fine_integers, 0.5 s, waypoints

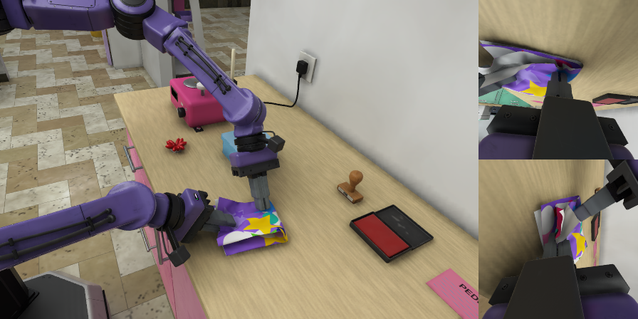R 634 164 19, 64 55 -54, 42 34 84, 6. L 692 237 30, 38 -40 -83, 75 67 2, 3. Camera 759 -252 517, -20 77 -60, 95 30 7
63419,16413,1879,10390,22219,12257,592,69167,23680,2958,10617,23495,-2941,306

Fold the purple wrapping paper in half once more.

63340,16233,1406,10488,22342,12116,39,70164,25763,5198,10635,23504,-2886,661
